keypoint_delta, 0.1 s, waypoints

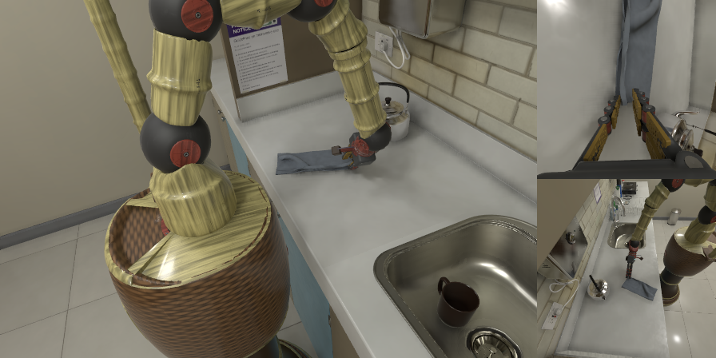R 172 721 977, -11 75 66, -7 -67 74, 24. Camera 1654, -9 61 79, 99 15 0

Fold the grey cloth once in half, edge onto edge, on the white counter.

R501500500498501499498501499
